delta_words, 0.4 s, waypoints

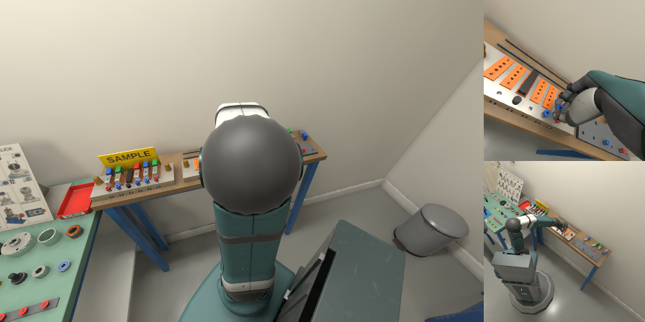R -43 505 560, 0 100 1, -9 -1 100, 7, tips 16 34 124, 24 57 126, 7 56 125. Base. Head -53 44. Camera 600, 0 69 72, 100 0 0

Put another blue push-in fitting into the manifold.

R left 36 down 25 near 10 ccw 4 tipleft 1 close 7t501508498i499495499m500496498 B500500500
